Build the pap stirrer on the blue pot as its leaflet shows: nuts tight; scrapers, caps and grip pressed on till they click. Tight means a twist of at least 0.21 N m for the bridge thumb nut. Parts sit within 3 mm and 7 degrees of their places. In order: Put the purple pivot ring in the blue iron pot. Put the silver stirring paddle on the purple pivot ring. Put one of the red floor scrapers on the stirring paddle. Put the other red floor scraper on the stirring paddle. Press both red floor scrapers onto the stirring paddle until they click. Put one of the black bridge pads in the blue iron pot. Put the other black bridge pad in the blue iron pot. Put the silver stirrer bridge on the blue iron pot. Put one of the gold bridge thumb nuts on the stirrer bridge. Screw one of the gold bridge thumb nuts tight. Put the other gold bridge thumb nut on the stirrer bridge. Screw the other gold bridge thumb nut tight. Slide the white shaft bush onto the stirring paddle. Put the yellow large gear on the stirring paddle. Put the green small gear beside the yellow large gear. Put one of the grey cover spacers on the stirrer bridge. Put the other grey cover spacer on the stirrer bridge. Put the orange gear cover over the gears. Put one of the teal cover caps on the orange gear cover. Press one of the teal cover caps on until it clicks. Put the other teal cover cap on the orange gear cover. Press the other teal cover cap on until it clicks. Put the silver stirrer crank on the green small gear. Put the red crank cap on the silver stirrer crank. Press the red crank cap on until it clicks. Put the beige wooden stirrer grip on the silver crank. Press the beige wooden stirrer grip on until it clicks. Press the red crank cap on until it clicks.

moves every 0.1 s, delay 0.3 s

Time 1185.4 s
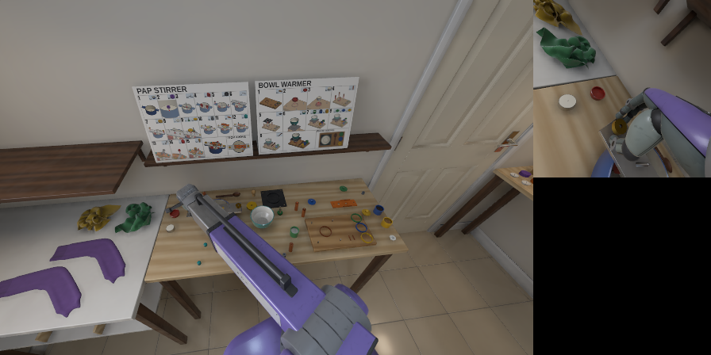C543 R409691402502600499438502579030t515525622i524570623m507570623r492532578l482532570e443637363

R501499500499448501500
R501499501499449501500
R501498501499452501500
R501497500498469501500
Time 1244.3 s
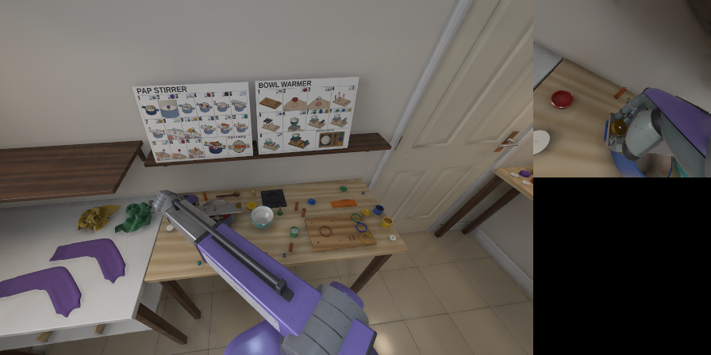C543 R409692401500600499522501597029t515525622i524569623m507569623r491530575l482531567e425638358

R502500499500461500500i500501500
R502499499500452501500
R502499499500452501500
R501499500501469501500
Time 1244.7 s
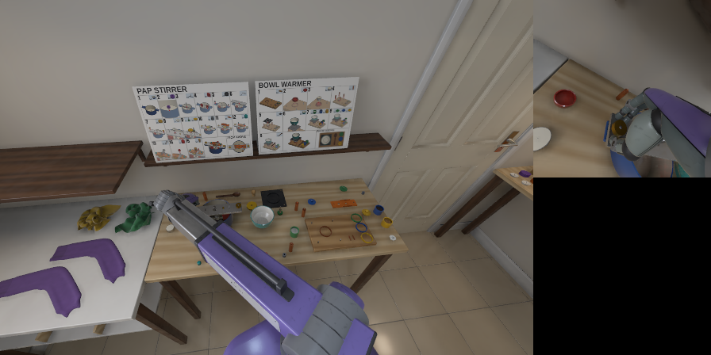C543 R409692402500600499511501599030t515525622i524569623m506569623r492531578l482532570e428638358

R501499501501488501500
hold
hold
R501499499500500501500t500502500i500497500m500498500
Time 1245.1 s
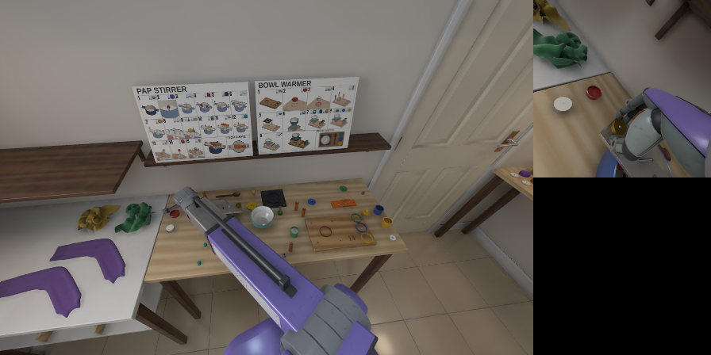C543 R409692402501600500453501588030t515525622i524570623m506569623r492531578l482532570e442637361

Rt500505500i500493500m500494500
hold
Rt500504500i500494499m500494500
R501499500500502500500t500504500
